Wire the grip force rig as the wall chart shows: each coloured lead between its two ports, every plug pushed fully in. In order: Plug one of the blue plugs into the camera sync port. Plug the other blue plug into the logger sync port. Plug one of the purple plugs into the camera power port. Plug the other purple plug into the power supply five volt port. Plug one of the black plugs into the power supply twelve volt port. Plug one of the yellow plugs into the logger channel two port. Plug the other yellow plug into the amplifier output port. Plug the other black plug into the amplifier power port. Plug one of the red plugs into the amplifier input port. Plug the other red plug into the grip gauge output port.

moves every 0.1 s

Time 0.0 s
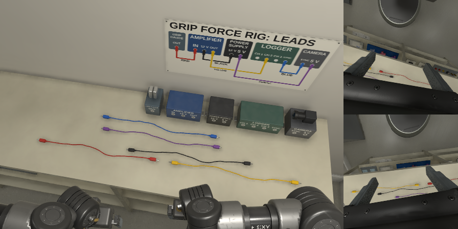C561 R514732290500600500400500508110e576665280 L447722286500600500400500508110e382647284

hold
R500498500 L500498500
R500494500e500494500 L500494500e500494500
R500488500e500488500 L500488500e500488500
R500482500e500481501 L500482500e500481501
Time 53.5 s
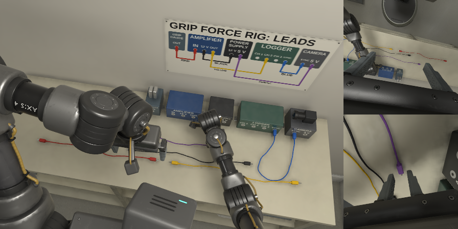C561 R549800378526596495517500598029e557750306 L479674320500600500402500518110e414599325

R501503499
R501507499500500500503
R501511499
R501513500
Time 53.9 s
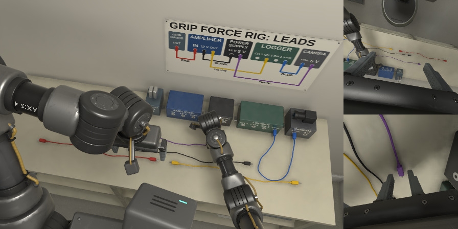C561 R549802377526596495517500598032e557750305 L479674320500600500402500518110e414599325

R501513500500500500496
R500511500
R500508500500501500500
R499505500
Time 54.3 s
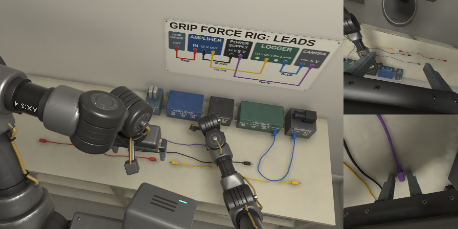C561 R549806377526596495518500598028e556750305 L479674320500600500402500518110e414599325

R500503500
hold
hold
hold
R500500500500500500493
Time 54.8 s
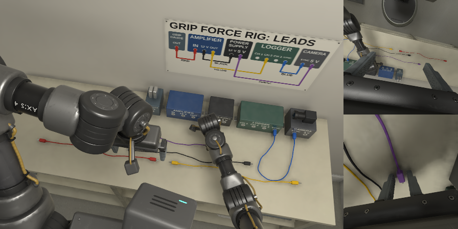C561 R549807377526596495518500598028e556750305 L479674320500600500402500518110e414599325

hold
R500499500500500500493
hold
R500500500500500500494
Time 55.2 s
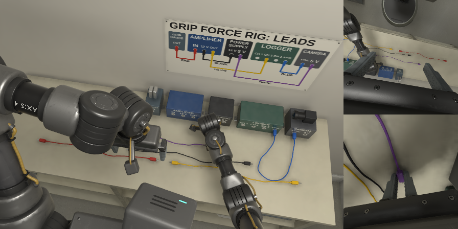C561 R549807377526596495518500598014e556750305 L479674320500600500402500518110e414599325

hold
hold
hold
R503492500500499500495
R506483500500499500504
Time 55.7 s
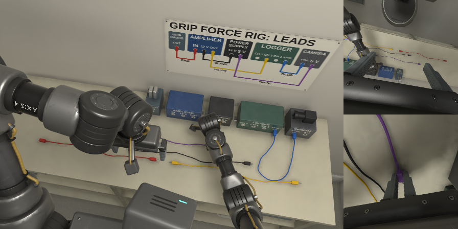C561 R549805377526596495518500598013e556750305 L479674320500600500402500518110e414599325

R512476500500498500500
R517476501500496500500
R523479502500493500500
R529482504500490500500
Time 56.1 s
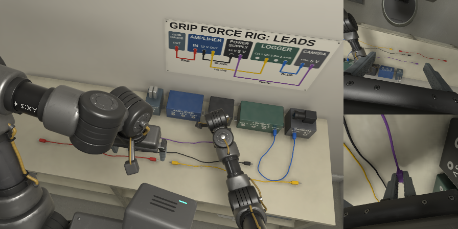C561 R556797378526597497511500599013e560751305 L479674320500600500402500518110e414599325

R534485505500487500500
R537487505500484500500
R539490505500482500500
R540492504500482500500
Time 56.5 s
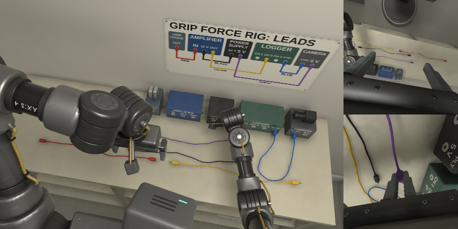C561 R571792380526597503490500599013e567751303 L479674320500600500402500518110e414599325

R539494502500483500500
R536495500500483500500
R535496499500484499500
R535497499500484499500
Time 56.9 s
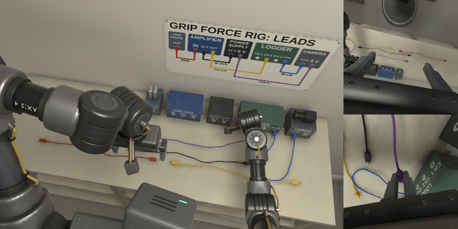C561 R583790380525597508471500596013e573752300 L479674320500600500402500518110e414599325

R535498498500484500500
R536498497500484500500
R535499497500484500500
R534499497500484499500
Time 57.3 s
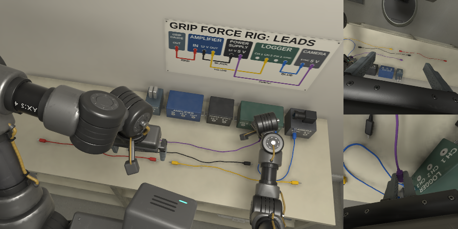C561 R598790379522597513449500586013e577753298 L479674320500600500402500518110e414599325

R534498496500484500500
R534498496500484500500
R534499496500484500500
R534499497500484500500e513493503
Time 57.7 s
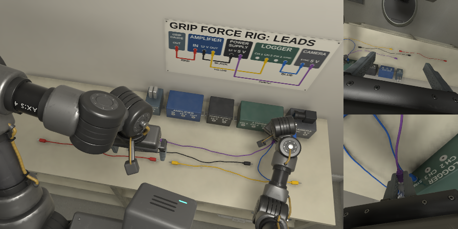C561 R611789378519597518432500573013e581752296 L479674320500600500402500518110e414599325

R534499497500484500500
R534499497500484500500
R534500497500483500500
R535500498500482500500
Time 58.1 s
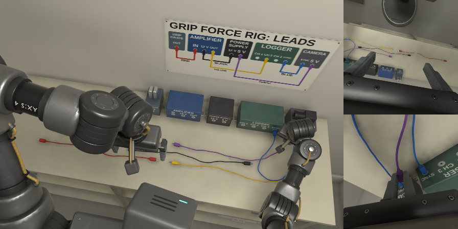C561 R624789377515597521417500556013e586749298 L479674320500600500402500518110e414599325

R538501497500482500500
R538503497500482500500
R537504497500482500500
R533505499500483500500
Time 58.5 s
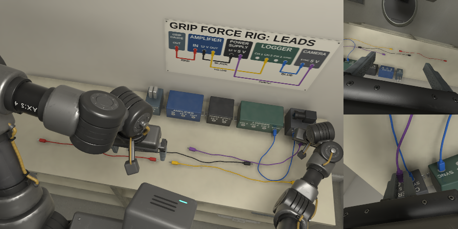C561 R638791376509597524406500535013e597743299 L479674320500600500402500518110e414599325

R526506501501485500500
R519508504501488500500
R512512508500491500500
R507515512500494500500
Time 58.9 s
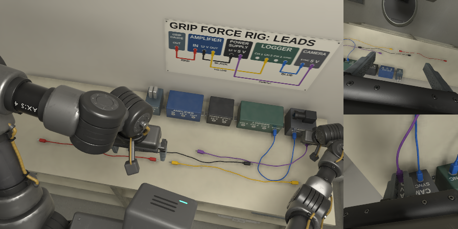C561 R645795378505597525402499520013e606735300 L479674320500600500402500518110e414599325

R503515513
R503513511500499499500
R502508507
hold
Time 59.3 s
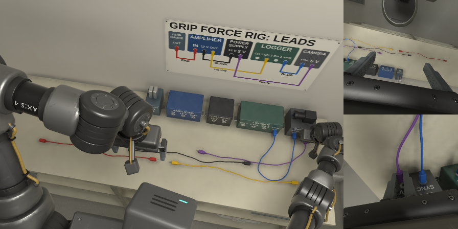C561 R646799382505597525402500518013e608729304 L479674320500600500402500518110e414599325

hold
hold
hold
R500500501
R500499503
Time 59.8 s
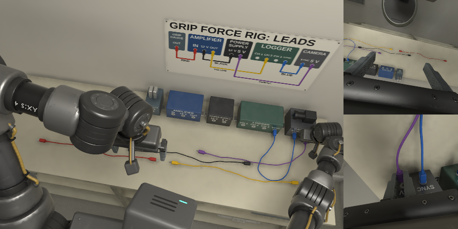C561 R646799382505597525402500519013e608729304 L479674320500600500402500518110e414599325

R500499504
R500499505
R501499505
R501499505
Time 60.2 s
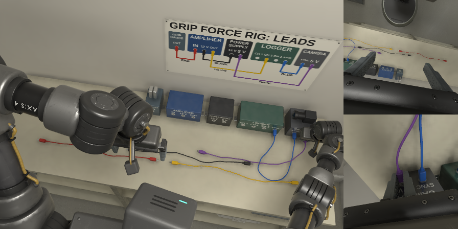C561 R646799383505597525402500519013e608727306 L479674320500600500402500518110e414599325

R501500505
R501500505
hold
hold
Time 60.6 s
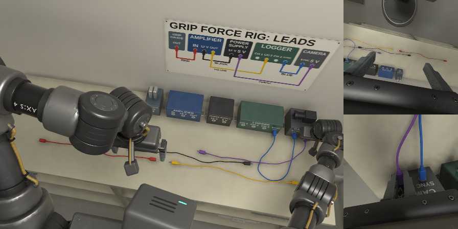C561 R646799384505597525402500518013e608725308 L479674320500600500402500518110e414599325

hold
R501500505
R501500507
R502500508501500500500
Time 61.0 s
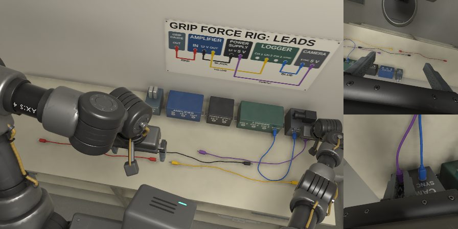C561 R646799384505597524402500519013e608724309 L479674320500600500402500518110e414599325

R502501509
R502501511
R502501510
hold
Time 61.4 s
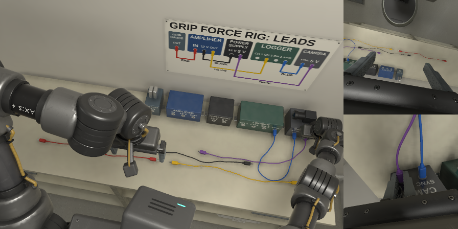C561 R647799385504597524402500518013e608719312 L478674319500600500402500518110e414599325

hold
hold
R501500508
R500500505
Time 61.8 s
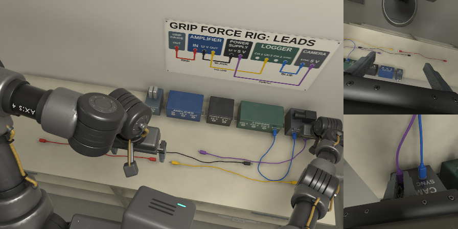C561 R647799385504597524402500518013e608719312 L479674319500600500402500518110e414599325

R500500503
R500500500
R499500499
R498500497
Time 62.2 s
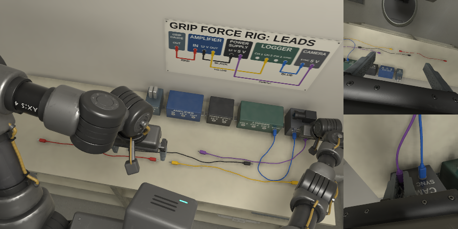C561 R647799385505597525402500518013e608724309 L479674320500600500402500518110e414599325

hold
hold
R498500497
hold
hold
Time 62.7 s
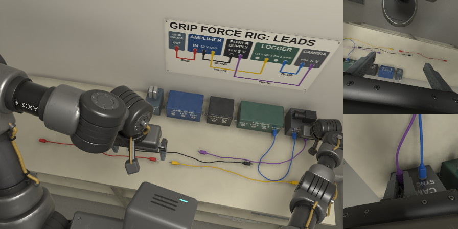C561 R647799385505596526402500519013e608725308 L479674321500600500402500518110e414599325

R499500496499500500516
hold
R498499497
R499499500
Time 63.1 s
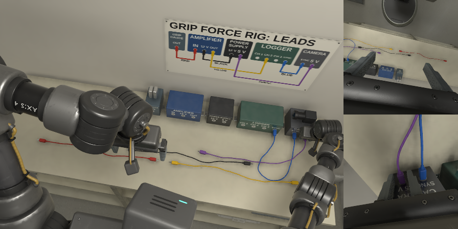C561 R647799384505597525402500519029e608726307 L479674320500600500402500518110e414599325

R499497501
R500493501
R500488499
R500486498500499500500
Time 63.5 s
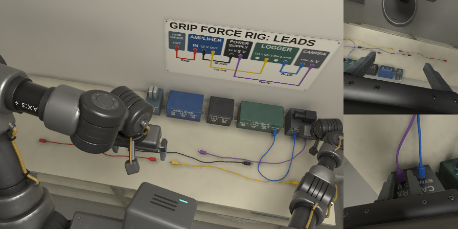C561 R646796384505597525402500519029e608726307 L479675321500600500402500518110e414599325

R500488498
Re503498499
R499498500
hold
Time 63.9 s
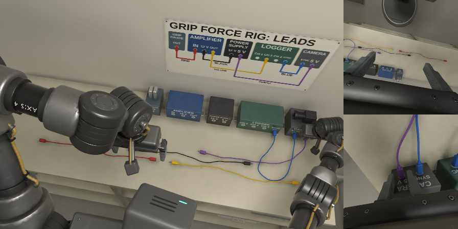C561 R646793384505597525402500518029e609726306 L479674320500600500402500518110e414599325

hold
R492498497500499501500
R483496493500497501500
R473494490500495500500
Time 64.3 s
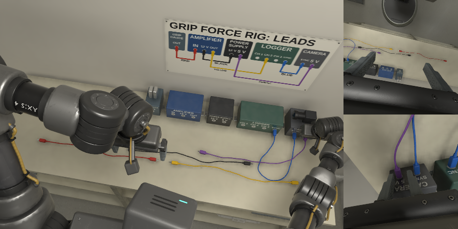C561 R644792383504597526401500517029e608729305 L479674320500600500402500518110e414599325

R468494490500493500500
R466496492500492500500
R466498496500491500500
R467500499499489500500
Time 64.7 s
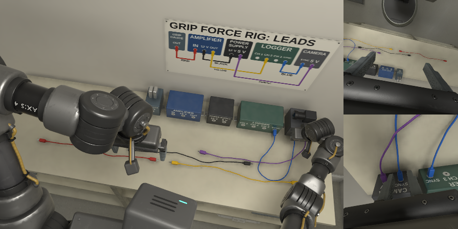C561 R633791380502596526400500508029e601738302 L479674320500600500402500518110e414599325

R467501501499487500500
R467502502499485501500
R468502502499485501500
R468502503498484500500
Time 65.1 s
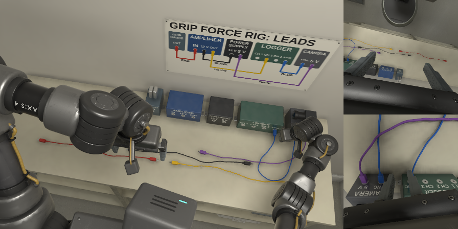C561 R619791381497597525401500489029e595740304 L479674320500600500402500518110e414599325

R468502504498483500500
R468502505498482500500e483501510
R469502504499482500500
R468503503499482499500e478504508
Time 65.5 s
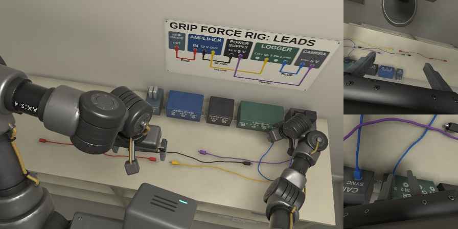C561 R607792382492597522406500466029e589740308 L479674320500600500402500518110e414600325

R470502503499483499500
R479502503499488500500
Re509491504
Re519488501
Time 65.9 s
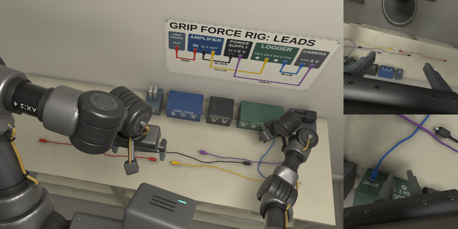C561 R599793384489598519413500451029e585740310 L479674320500600500402500518110e414600325

Re524486500
Re522487500
Re521487500
Re520487500
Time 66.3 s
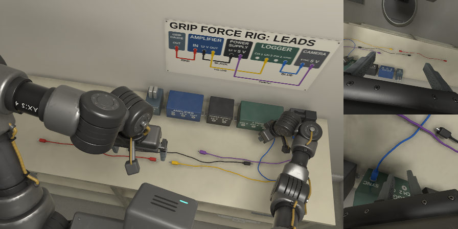C561 R599793383490598519413500451029e594735310 L479674320500600500402500518110e414599325

Re519486500
Re519486500
Re517486500
Re517486501
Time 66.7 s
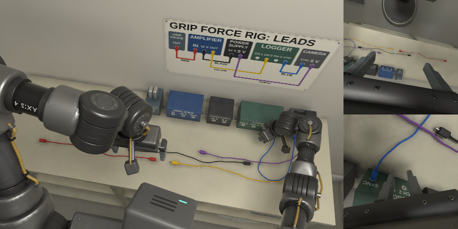C561 R599793383490598519413500451029e601730310 L479675320500600500402500518110e414599325

Re515485501
Re515485501
Re514484501
Re513484501
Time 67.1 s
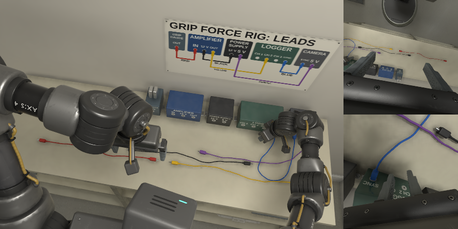C561 R599793383490598519413500451029e606724310 L479674320500600500402500518110e414600325

Re512483502
Re512483502
Re511483503
Re510482503
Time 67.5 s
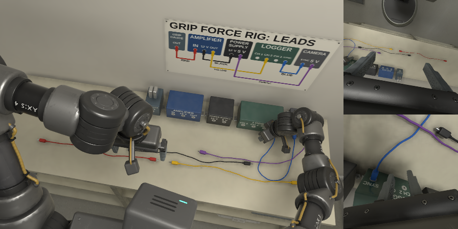C561 R599793383489598519413500451029e611718311 L479675320500600500402500518110e414600325

Re509481503
Re509480504
R495500500500498500503e505482505
R484501500499492500500
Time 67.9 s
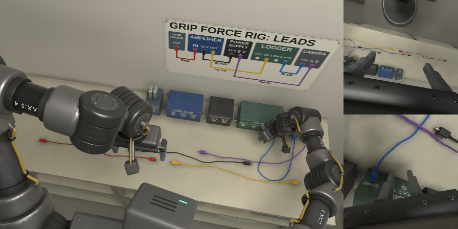C561 R599793383489598519413500451029e614711312 L479674320500600500402500518110e414599325

R473502501499487500500
R467503502499484500496
R465502502500484500500
R465503502500485500500
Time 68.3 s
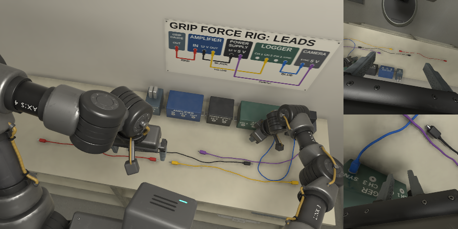C561 R588794384486598516423500436028e609710316 L479674320500600500402500518110e414599326

R463503501500486500500e486500511
R463503501500486500500
R461502500501486500500
R460502499501486501500
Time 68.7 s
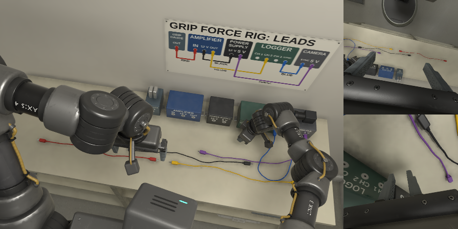C561 R576795384484598514435500424028e604711320 L479674320500600500402500518110e414599325

R460502499501486501500
R460502498500486501500
R461502497500487501500
R463502495500489501500
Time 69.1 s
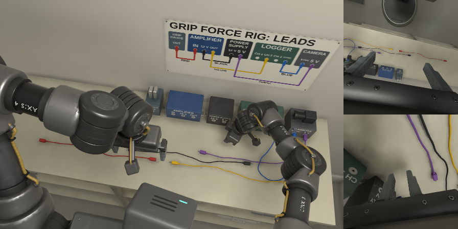C561 R559796384480597511452500412028e597712324 L479674320500600500402500518110e414599325

R465503494501491501500
R467503492501492501500
R469503490501493501500
R471504485500495501500
